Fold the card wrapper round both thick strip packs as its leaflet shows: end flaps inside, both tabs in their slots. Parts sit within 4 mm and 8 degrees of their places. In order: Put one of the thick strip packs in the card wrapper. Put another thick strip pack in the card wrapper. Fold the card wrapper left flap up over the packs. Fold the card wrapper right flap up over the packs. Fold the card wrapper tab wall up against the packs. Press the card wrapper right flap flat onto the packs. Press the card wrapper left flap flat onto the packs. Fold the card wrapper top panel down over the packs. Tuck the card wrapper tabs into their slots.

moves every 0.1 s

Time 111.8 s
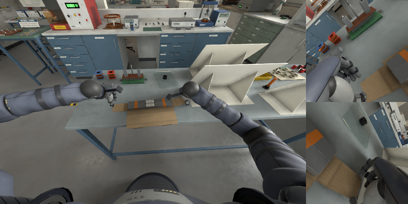C549 R552625364534594504489500599031t515515610i516577610m506545563r490542556l478541551e601596290 L441616353500600500511500401034t515478625i521429626m504429626r487428622l473426610e377556283 E500549

R496495500501500492500
R496496500501499492500
R496496500501499492500
R496496500501500492500
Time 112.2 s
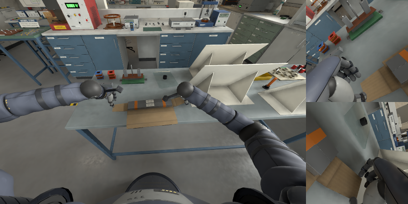C549 R551623364545589505489500599031t515515610i516577610m506545563r490542556l478541551e598595293 L441616353500600500511500401034t515478625i521429626m504429626r487428622l473426610e377556284 E500549

R496496500501500493500
R496496500501499493500
R496496500501500493500t502509498m500500499r500501499l500501500
R497498500501500495500
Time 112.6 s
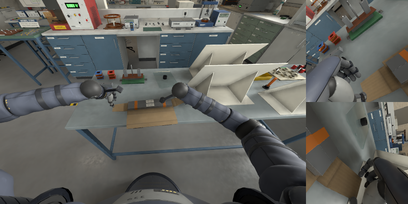C549 R551621364554584506489500599031t515515610i516577610m506545563r490542556l478541551e595594296 L441616353500600500511500401034t515478625i521429626m504429626r487428622l473426610e377556284 E500549

R498499500
hold
hold
hold
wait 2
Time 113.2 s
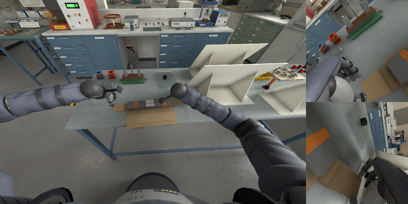C549 R550621364556583506489500599031t515515610i516577610m506545563r490543556l478542551e594594297 L441616353500600500511500401034t515478625i521429626m504429626r487428622l473426610e377556284 E500549

R497499500500500498500
R495497500500500496500
R495496500500500495500
R495496500501500494500
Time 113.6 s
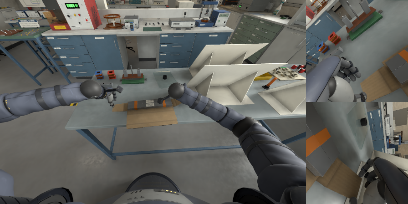C549 R549619364560580506490500599031t515515610i516577610m506545563r490543556l478542551e592594298 L441616353499600500511500401034t515478625i521429626m504429626r487428622l473426610e376556284 E500549

R494496500501500493500
R494496499501500493500
R494496499501500493500
R494497499500500493500
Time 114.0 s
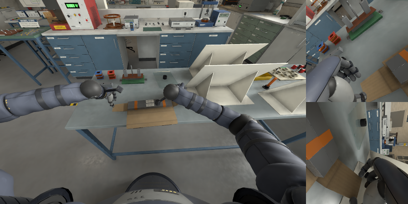C549 R548617364567574508490499599031t515515610i516577610m506545563r490543556l478542551e589593301 L441616353499600500511500401034t515478625i521429626m504429626r487428622l473426610e376556283 E500549

R494497499500500493500
R493497499501500493500
R493497499501500493500
R493497499500500493500
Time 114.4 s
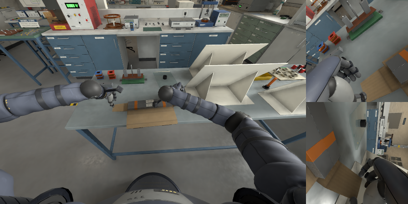C549 R546615364576565508489499599031t515515610i516577610m506545563r490543556l478542551e585592303 L441616353500600500511500401034t515478625i521429626m504429626r487428622l473426610e377556284 E500549

R494498499500500493500e492494507
R496498500501500493500t501508495i501494496
R496498500501500493500i501495497
R497498500501500495500t500497499i500501501m500499512r500497510l501497509
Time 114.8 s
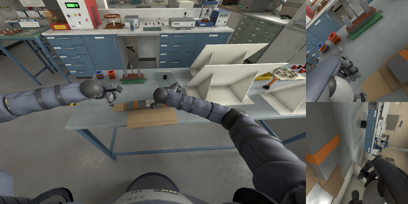C549 R544614364582556509489500599013t517528605i518566605m506545563r490543556l478542551e581590305 L441616353500600500511500401034t515478625i521429626m504429626r487428622l473426610e377556283 E500549

Rt500495501m500499508r500498507l501498506
Rt500497502m500500506
R501500500500500501500t499494501i499507500m500500504r500500502l500500502
R503501500500500504500t498488507i498515508r500500502
